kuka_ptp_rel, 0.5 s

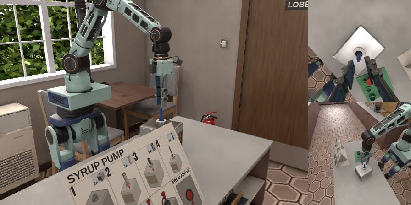R joints -21 29 -17 93 9 59 110, 541 71 261, 0 0 -100, 94 -34 0, 28. Torso joints 455. Camera 1215 -774 598, -62 73 -30, 77 64 -1

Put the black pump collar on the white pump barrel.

PTP_REL {A1 6.04, A2 -1.69, A3 2.57, A4 1.40, A5 -1.41, A6 -0.02, A7 -18.49}
GRIP(35.0)
